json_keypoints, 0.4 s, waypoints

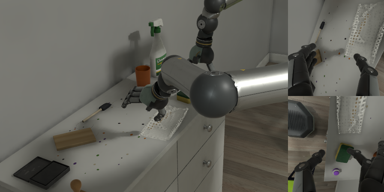R 561 -52 116, 13 7 -99, 97 21 14, 59, tips 0 -39 145, 23 102 129, 0 37 147, -23 100 132. L 632 232 115, 64 -29 -71, -77 -31 -56, 103, tips 0 59 148, 23 -61 148, 0 -62 148, -23 -61 148. Camera -35 1238 776, 49 -75 -45, -85 -53 -5
{"right": {"points": [544.9, -60.3, 234.2, 522.6, -60.6, 109.9, 598.7, -44.0, 121.1], "thumb": [0.0, -39.1, 145.2], "index": [23.0, 102.3, 129.0], "middle": [0.0, 37.3, 146.7], "ring": [-23.0, 100.0, 131.5]}, "left": {"points": [555.4, 267.1, 200.1, 584.6, 212.5, 80.3, 679.3, 251.2, 149.1], "thumb": [0.0, 59.2, 147.8], "index": [23.0, -60.7, 147.9], "middle": [0.0, -61.8, 148.2], "ring": [-23.0, -61.1, 148.0]}}

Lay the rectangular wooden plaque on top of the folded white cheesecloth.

{"right": {"points": [551.2, -133.8, 248.2, 519.8, -109.1, 128.3, 597.9, -95.9, 137.0], "thumb": [0.0, -39.7, 145.2], "index": [23.0, 102.4, 128.9], "middle": [0.0, 37.7, 146.7], "ring": [-23.0, 103.3, 128.2]}, "left": {"points": [596.2, 284.9, 185.4, 669.4, 213.2, 93.2, 732.4, 301.8, 174.0], "thumb": [0.0, 67.8, 145.3], "index": [23.0, -66.1, 146.5], "middle": [0.0, -66.5, 147.6], "ring": [-23.0, -66.2, 146.6]}}
